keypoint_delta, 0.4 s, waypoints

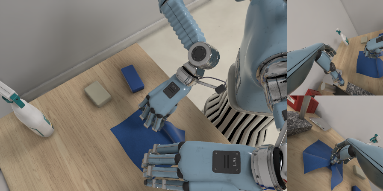R 34 707 301, 0 100 0, -79 0 -62, 0, tips 16 77 127, 25 89 127, 7 90 127, -11 90 122, -28 93 106. L 70 494 112, 0 100 0, 99 0 -16, 108, tips 16 -23 126, 25 -155 127, 7 -155 127, -11 -156 122, -28 -156 103. Camera 778, -2 87 49, 100 2 0

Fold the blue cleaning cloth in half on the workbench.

R491498492501500503494500497t500506498i499497499m500498499r500500500l500500500 L500500500
